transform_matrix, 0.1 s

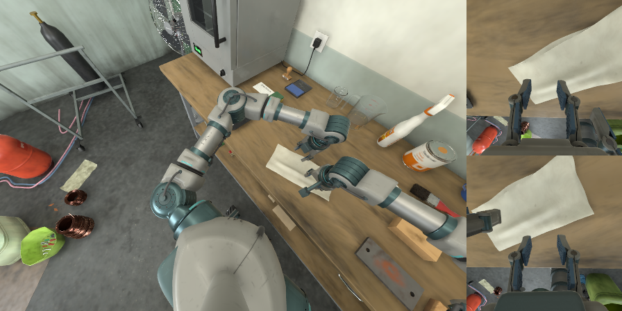R 433 -63 1003, 23 9 -97, -26 -96 -15, 45. L 511 34 1002, 10 14 -98, -38 -91 -17, 45. Base. Camera 82 42 1589, 34 31 -89, 66 -75 0
right matrix: 0.938 -0.258 0.230 0.433 -0.284 -0.955 0.086 -0.063 0.198 -0.146 -0.969 1.003; gripper: 0.045
left matrix: 0.920 -0.378 0.105 0.511 -0.390 -0.910 0.137 0.034 0.044 -0.167 -0.985 1.002; gripper: 0.045
base: 0.000 0.000 0.000

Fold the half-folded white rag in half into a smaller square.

right matrix: 0.977 -0.090 0.193 0.435 -0.104 -0.993 0.062 -0.046 0.186 -0.080 -0.979 1.003
left matrix: 0.978 -0.207 0.032 0.530 -0.209 -0.973 0.096 0.017 0.011 -0.100 -0.995 1.000
